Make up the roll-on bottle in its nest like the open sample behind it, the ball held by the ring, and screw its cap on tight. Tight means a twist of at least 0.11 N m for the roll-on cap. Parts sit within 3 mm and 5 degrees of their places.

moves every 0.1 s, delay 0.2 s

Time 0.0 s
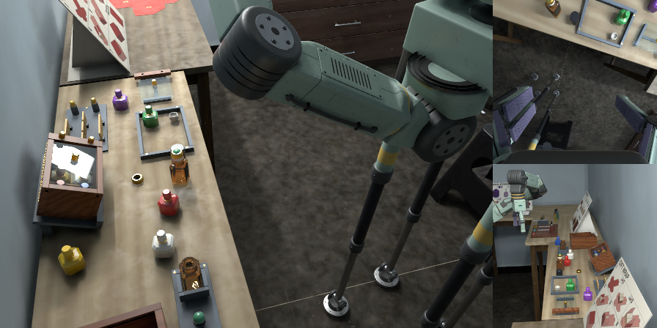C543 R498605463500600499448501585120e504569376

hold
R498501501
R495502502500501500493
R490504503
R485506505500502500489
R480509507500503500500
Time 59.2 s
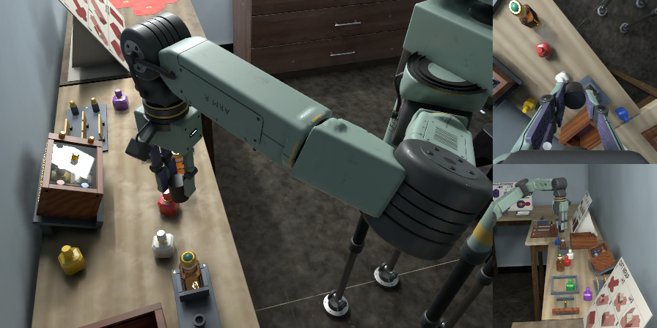C543 R472625370499600500590501457032e546577319

R504503482500482500500
R503503483500482500500
R503503484500482500500
R503504485500483500500e509502496
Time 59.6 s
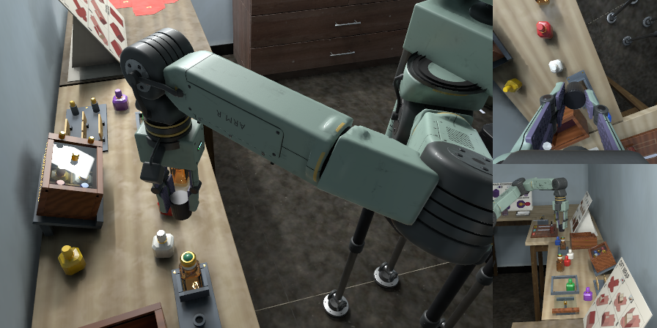C543 R474626362499600500598501482032e552576317

R503505486500483500500e506509494
R502506488500482500500e504513493
R502507489500482500500e504509495
R503508490500483500500
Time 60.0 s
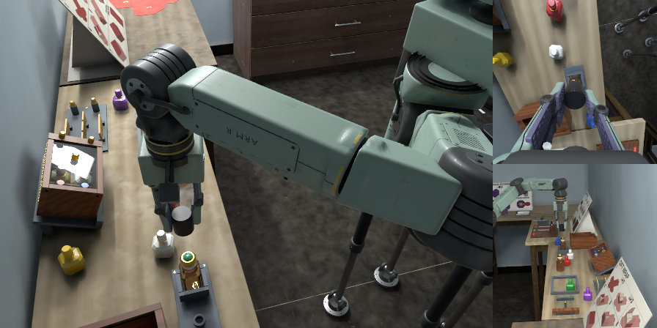C543 R475628355499600500600501510032e556577315

R503508493500483500500
R501507495500483500500
R501507497500484500500
R501507498500488500500
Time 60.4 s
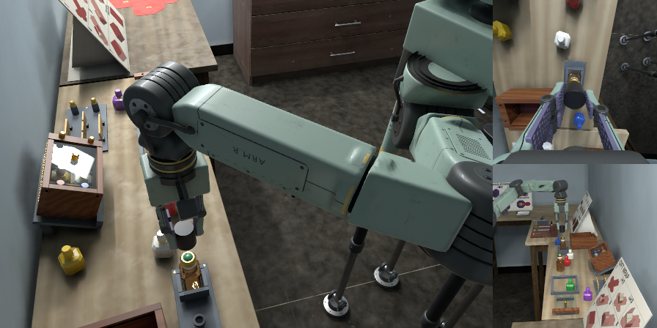C543 R476632351499600500592501540032e559579313

R500505499500491500500
R500504500500494500500
R500503500500496500500
R500502500
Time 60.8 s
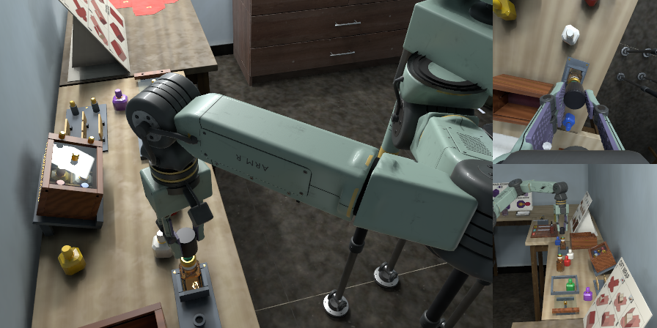C543 R476634350499600500584501554032e559578313

hold
hold
hold
R500501500
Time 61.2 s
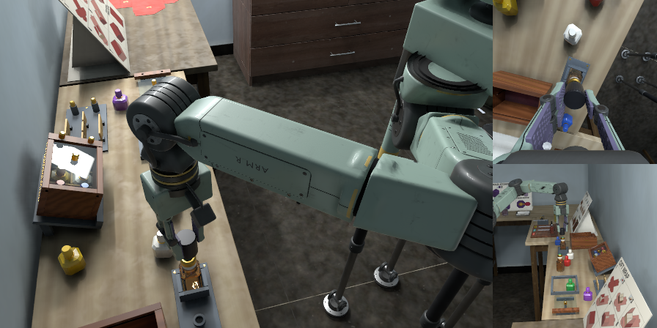C543 R476635350499600500582501557032e559578313

R499503500
R499505501
R498505501
R499506501
R500506500
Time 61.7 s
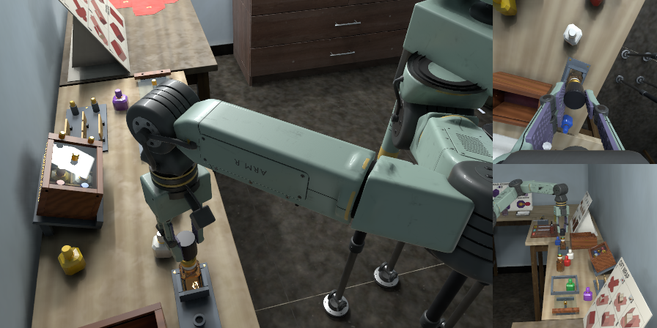C543 R476637350499600500582501557032e559579313

R500505500
R500505500
R500505500
R500505500
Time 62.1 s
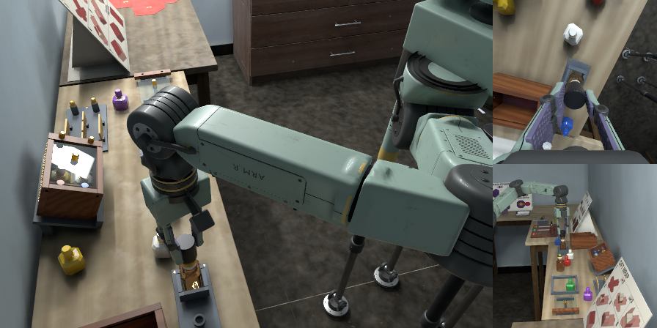C543 R476639350499600500582501557032e559580313

R500505500
R500505500
R500505500
R500505500
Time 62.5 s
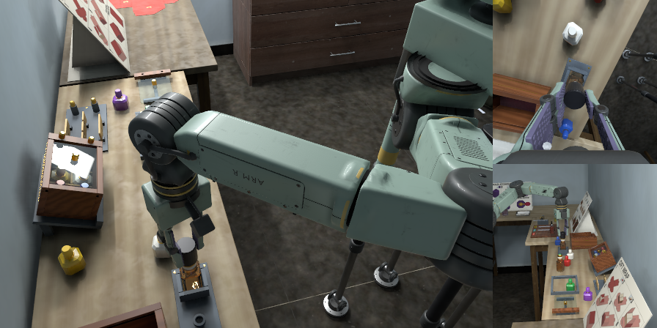C543 R476642350499600500582501557032e558581313

R500505500
R500505500
R500505500
R500503500
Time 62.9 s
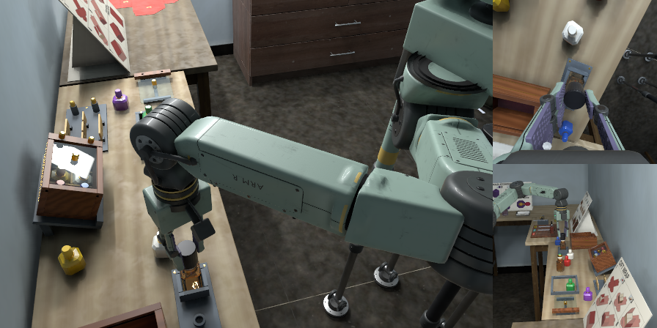C543 R476644350499600500582501557032e558582312

R500502500
R500502500
R500502500
R500502500
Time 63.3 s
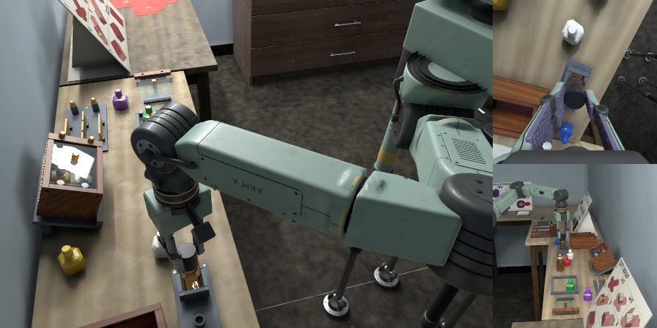C543 R476645350499600500582501557032e558582312

R500502500
R499502500
R499502500
R500503500
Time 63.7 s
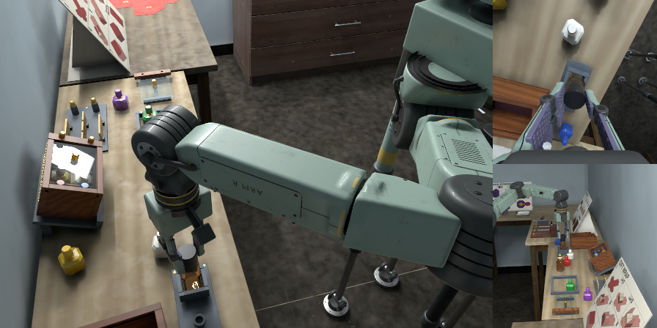C543 R476646350499600500582501557032e558583312

hold
R500500500
hold
hold
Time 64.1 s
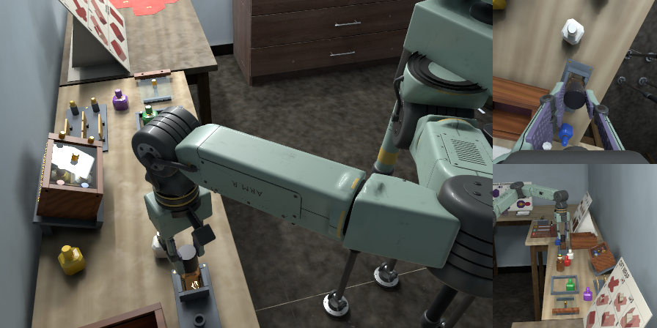C543 R476647350499600500582501557032e558583312

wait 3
R500500500500501500500
R500501500500505500500
R500501500500509500500
R500502500500515500500
R500502500500521500500
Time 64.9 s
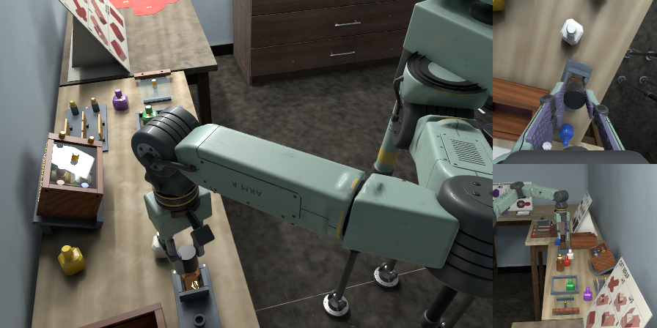C543 R476647350499600500584501554032e558583312

R500502500500523500500
R500502500500523500500
R500502500500523500500
R500502500500523500500
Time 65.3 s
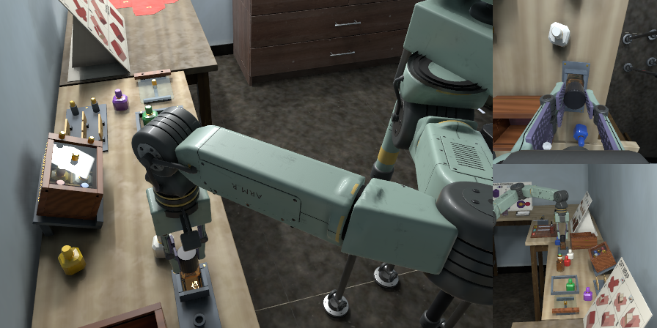C543 R476647350499600500596501529032e558585311

R500502500500523500500
R500502500500524500500
R500502500500524500500
R499502500500523500500
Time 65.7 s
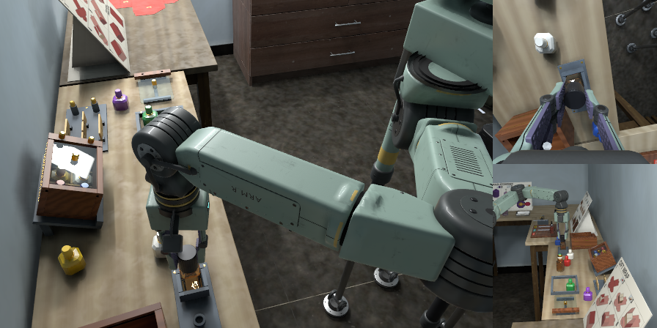C543 R476647350499600501600501490032e557588311

R499502500499523500500
R500502500499523500500
R500502499500523501500
R500502499500523500500
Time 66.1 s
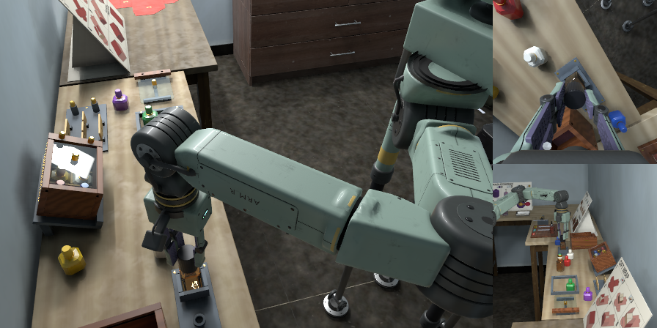C543 R476647350500600501592500461032e557590310

R499502500500523500500
R499502500500523500500
R499502500500524500500
R499501500500523501500
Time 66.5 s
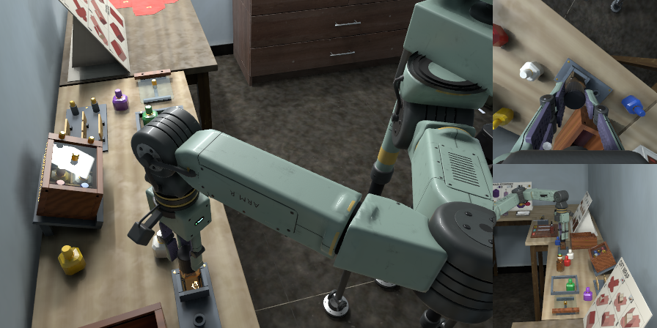C543 R476647350500600501573501432032e557592310

R499502500500523501500
R499502500500523500500
R499502500500523500500
R499502500500523501500
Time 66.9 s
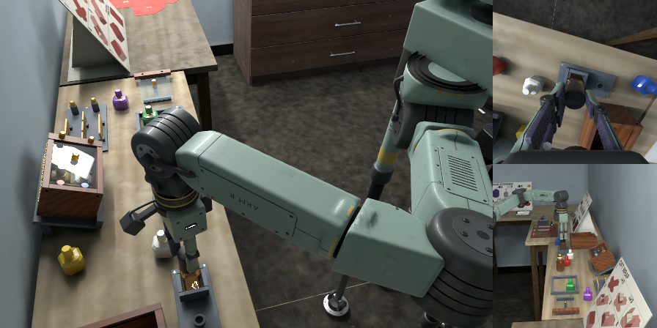C543 R476647350500600501545501411032e556594310

R499502500500523501500
R499502500500524500500
R499502500500523500500
R499502500500523500500
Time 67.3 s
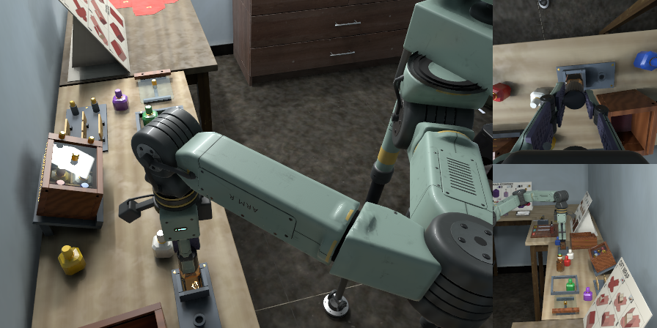C543 R476647350500600501507501400032e556596309

R499501500500523500500
R499502500500523501500
R500502500500523501500
R499502500500523500500
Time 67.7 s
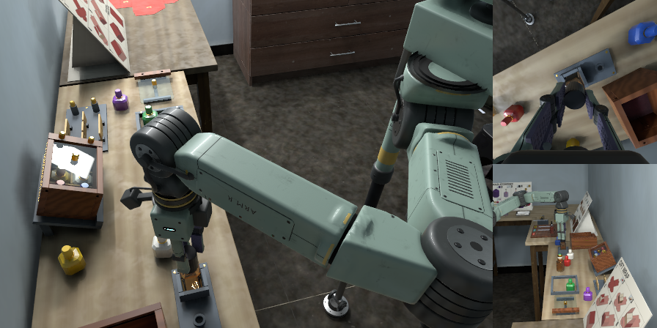C543 R476647350501600501477501403032e555597309

R499502500500523500500
R499502500500523500500
R499502500500523500500
R499502500500523500500
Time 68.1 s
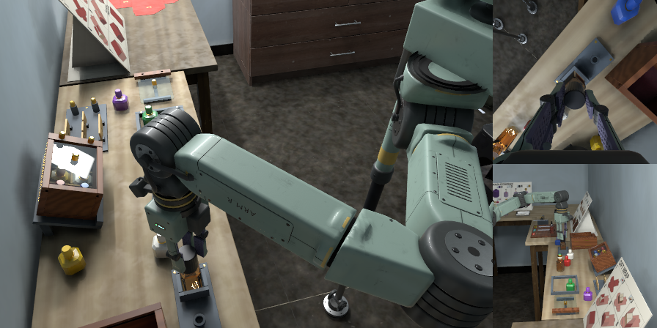C543 R476647350501600501445501416032e555599309

R500502500500524501500
R500502500500524501500
R499502500500523500500
R499501501500522500500
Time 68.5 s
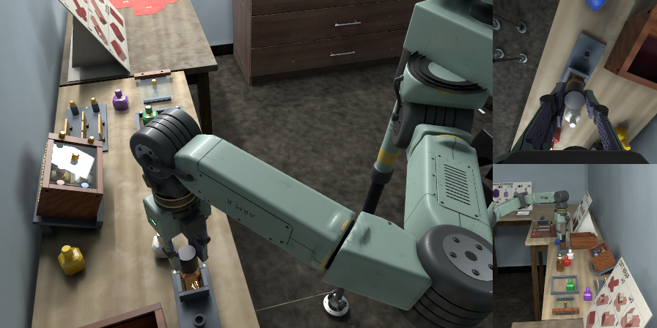C543 R476647350501600500417501444032e555601309

R499502501500519500500
R499502500500514500500
R499502500500507501500
hold
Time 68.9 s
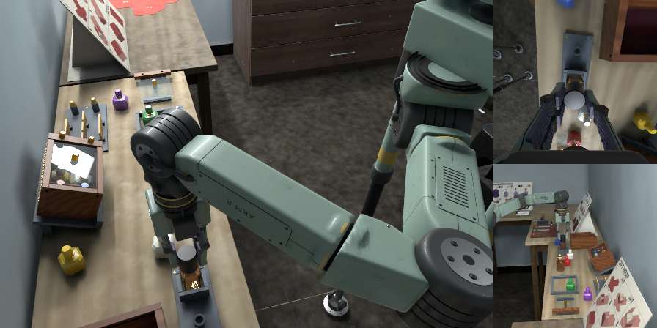C543 R476647350501600500405501469032e554601309

hold
R499502500500501500500
R500502500500504500500
R500502500500507500500
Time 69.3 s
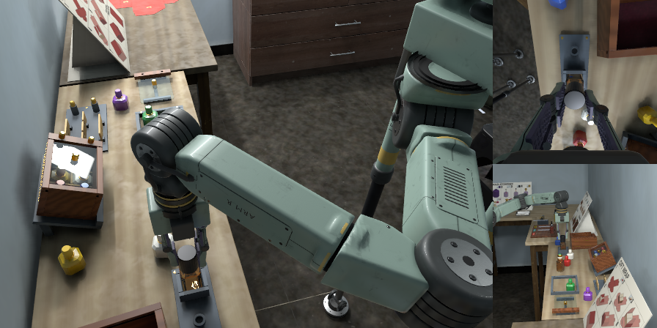C543 R476647350501600500403501475032e555602309

R500502500500510500500
R500502500500513500500
R500502500500514500500
R500502500500514500500
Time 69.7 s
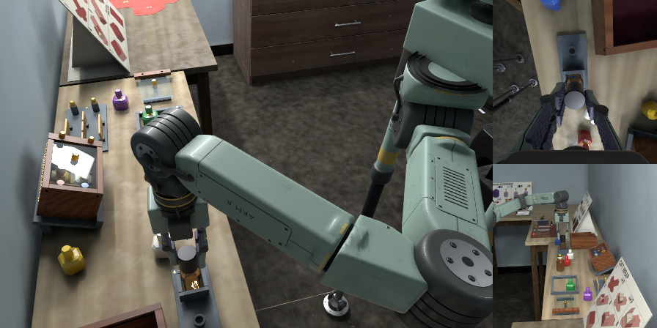C543 R476647350501600500401501485032e554602309

R500502500500514500500
R500502500500514500500
R500502500500514500500
R500502500500514500500
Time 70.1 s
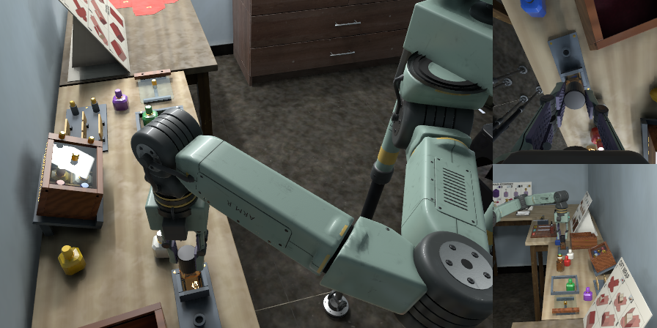C543 R476647350501600500400501506032e554603309

R500502500500513500500
R500502500500513500500
R500502500500514500500
R500502500500514500500
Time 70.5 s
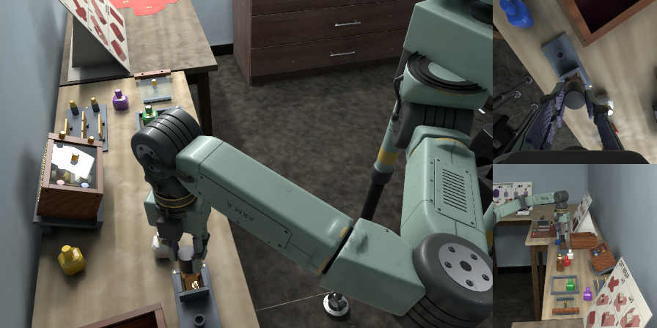C543 R476647350501600500403501526032e554604309

R500502501500514500500
R500502501500514500500
R500502500500514500500
R500502500500514500500
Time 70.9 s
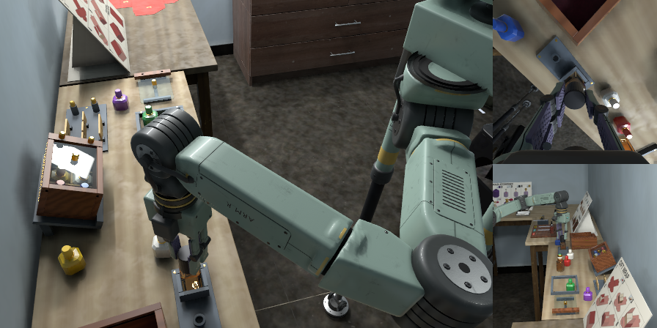C543 R476647350501600499412501548032e554604309

R500502500500513500500
R500502500500513500500
R500502500500514500500
R500502500500514500500
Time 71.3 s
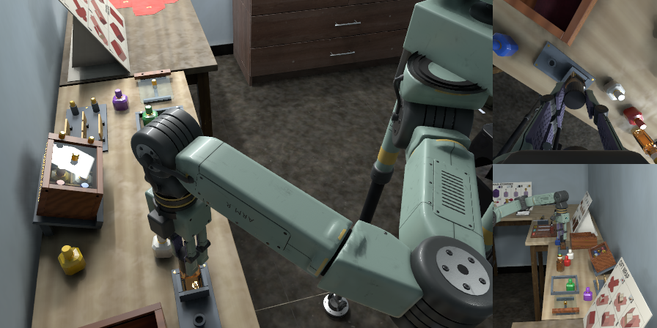C543 R476647350500600499422501563032e554605309

R500502500500514500500
R500502500500514500500
R500502500500514500500
R500502500500514500500
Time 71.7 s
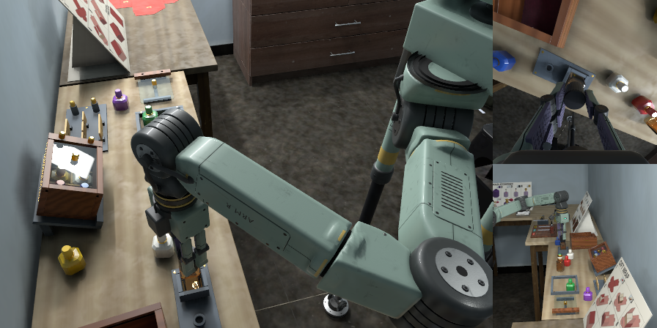C543 R476647350500600499437501578032e554605309

R500502500500514500500
R500502500500514500500
R500502500500514500500
R500502500500514500500
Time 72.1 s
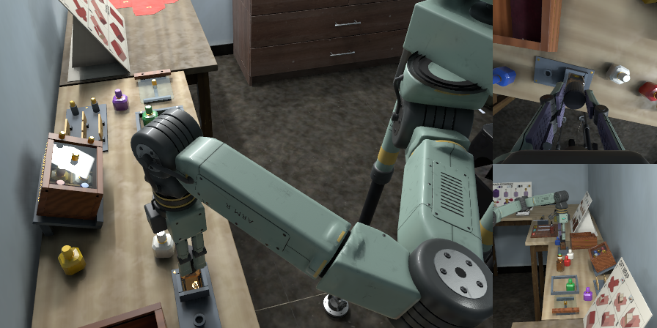C543 R476647350500600499455501589032e554606309

R500502500500513500500
R500502500500513500500
R500502500500514500500
R500502500500514500500
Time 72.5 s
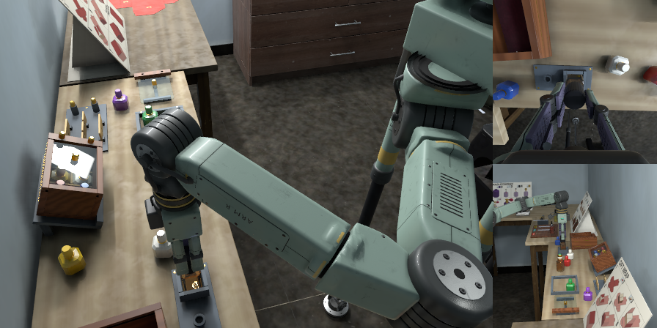C543 R476647350500600499474501597032e553606309

R500502500500514500500
R500502500500514500500
R501502500500514500500
R501502500500514500500
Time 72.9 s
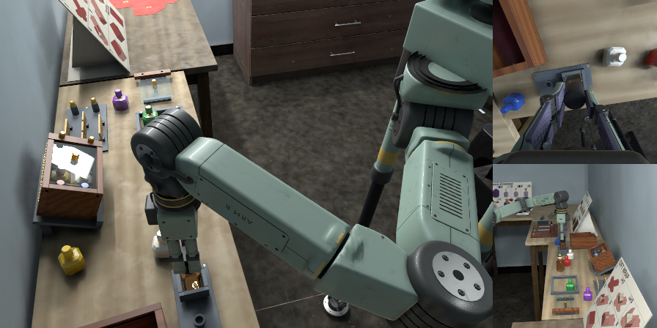C543 R476647350500600499495501600032e553607309

R500502500500514500500
R500502500500514500500
R500502500500514500500
R500502500500513500500
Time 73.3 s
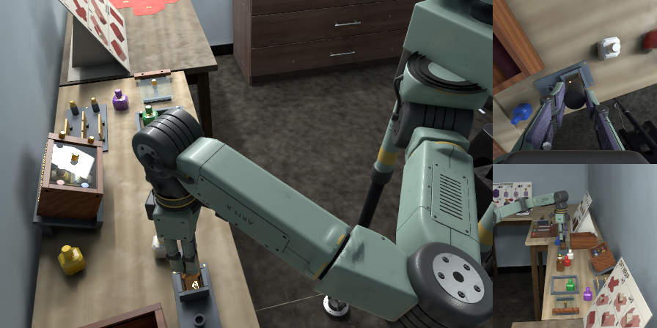C543 R476647350500600499516501599032e553608309

R500502500500508500500
hold
hold
R500501500e501495500
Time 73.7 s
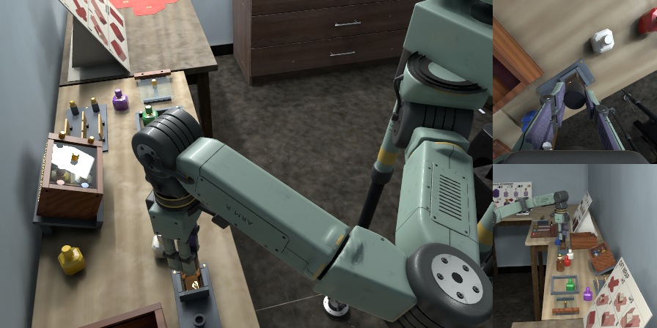C543 R476647350500600500533501594032e553608309

R500501500500500500515e502491500
R500501500500500500514
hold
hold
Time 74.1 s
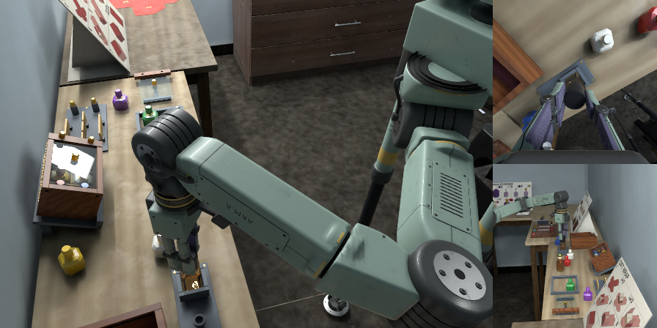C543 R476647350500600499533501594032e554606309

hold
hold
R500500500500497500500e501495500
R500500500500478500500e506479500
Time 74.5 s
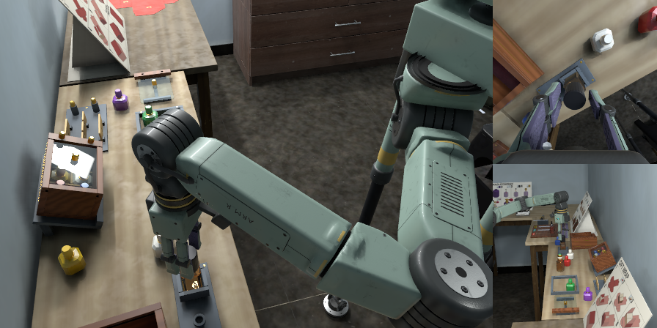C543 R476647350500600499533501594046e554606309

R500500500500457500500
R500499500500448500500
R500500500500446500500
R500500500500445500500
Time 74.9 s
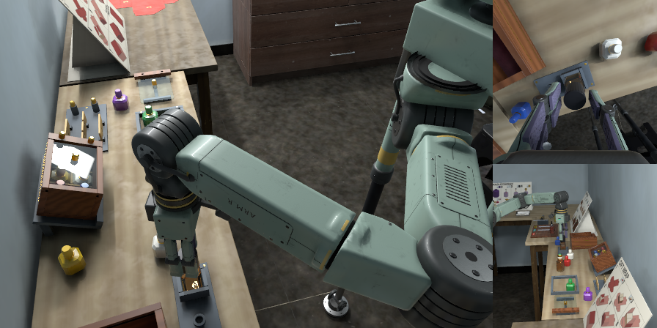C543 R476648350500600499501501600046e555600309

R500500500500447501500
R500500500500446501500
R500500500500446500500
R500500500500446500500
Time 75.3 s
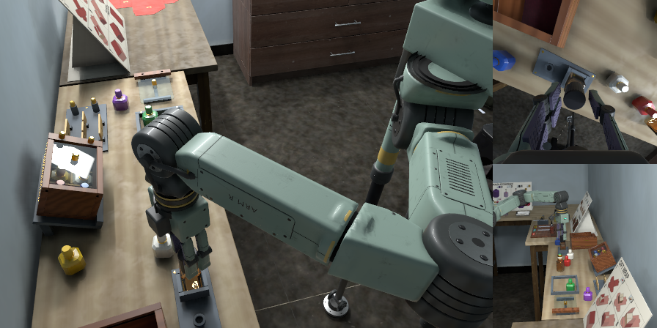C543 R476647350500600499427501569046e556595309

R500500500500446500500
R501500500501447500500e502493501
R500500500500447500500
R500500500500446500500e501492502
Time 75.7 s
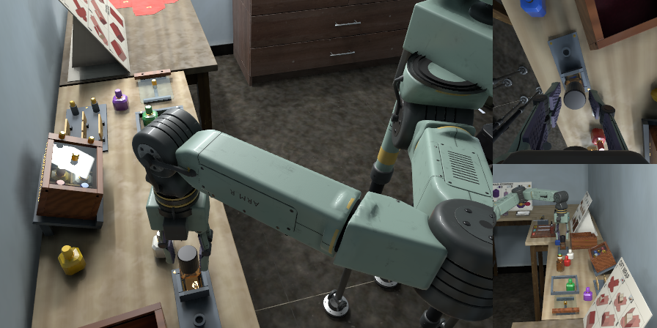C543 R476648350501600499400501493046e557590310

R500500500500447501500
R500500499500447500500
R500499500500446500500
R500499501500447500500e502489503
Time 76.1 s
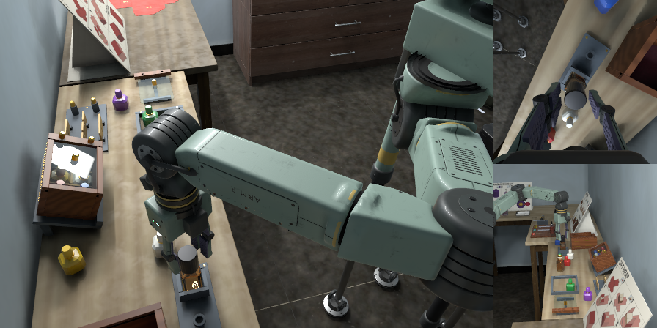C543 R476648350501600500437501423046e558586311

R500500500500447500500e502495501
R500500499500447500500e500505498
R500500500500446500500e499504499
R500500500500447500500e500498501
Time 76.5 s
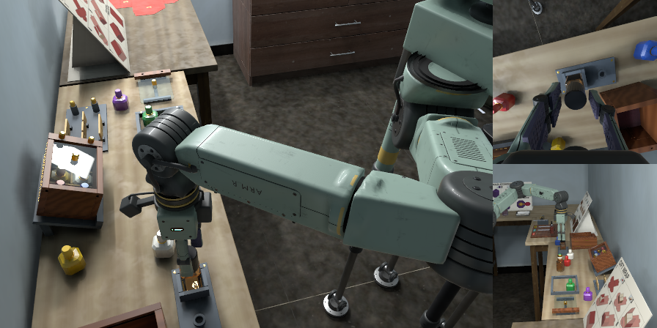C543 R476647350500600501524501403046e558583312

R500500500500450500500e500504499
R500500500500469500500
hold
hold
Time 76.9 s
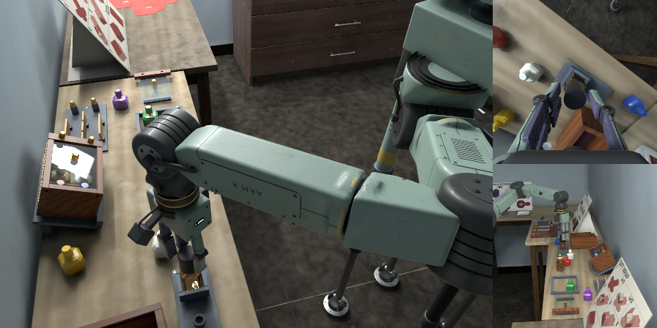C543 R476647350500600501580501440046e558583312

hold
R500500500500500500479
hold
hold
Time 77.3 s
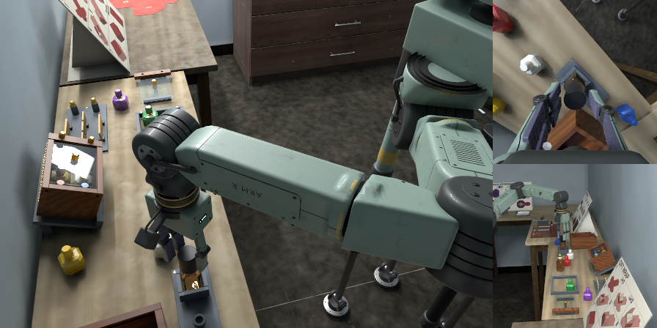C543 R476647350500600501586501448046e558583312

hold
hold
hold
hold
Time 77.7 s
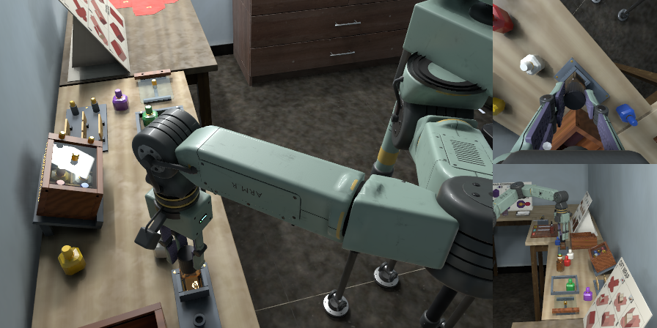C543 R476647350500600501586501448032e558583312

R500500500500500500504
hold
hold
hold
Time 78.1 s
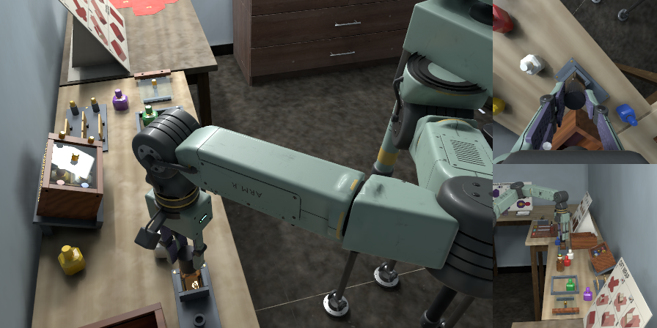C543 R476647350500600501586501448032e558583312

hold
R500500500500502500500
R500501500500506500500
R500502500500510500500
R500502500500513500500
R500502500500514500500
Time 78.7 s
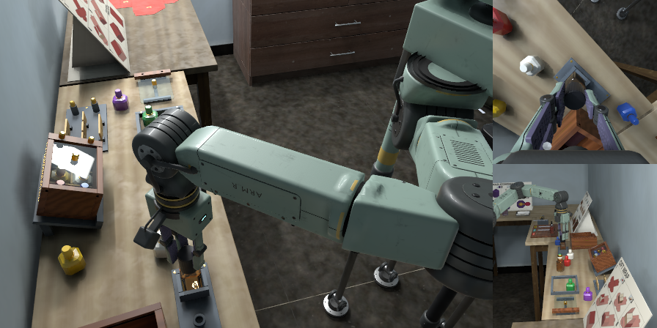C543 R476647350500600501584501445032e558584312

R500502500500514500500
R500502500500515500500
R500502500500515500500
R499502500500515500500
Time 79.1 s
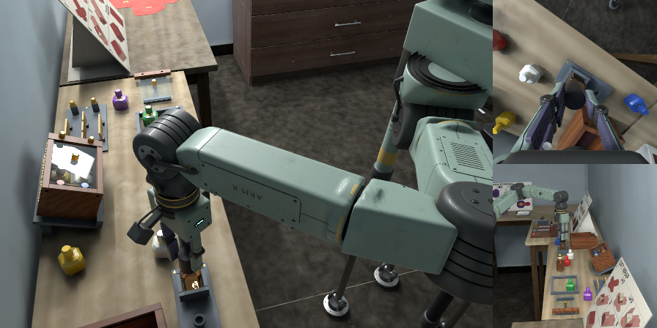C543 R476647350500600501571501429032e558585311

R499501500500515500500
R500501500500515500500
R500502500500515500500
R500502500500514500500
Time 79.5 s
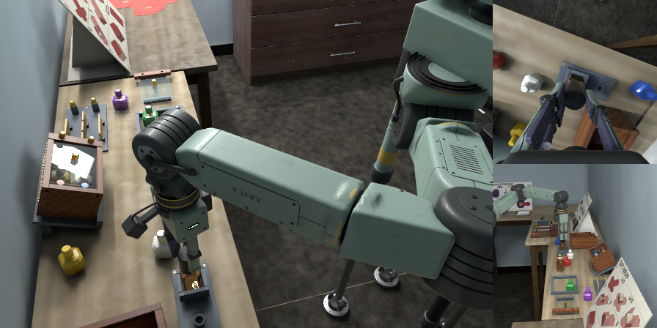C543 R476647350500600501553501415032e558587311

R499501500500514500500
R499501500500515500500
R499502500500515500500
R500502500500515501500
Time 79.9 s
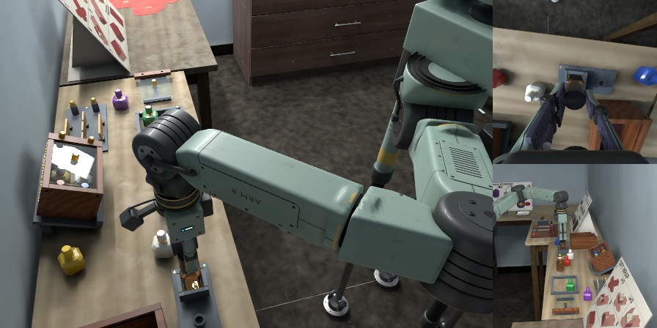C543 R476647350500600501533501406032e557588311

R500501500500515501500
R499501500500515500500
R499502500500514500500
R499502501500514500500
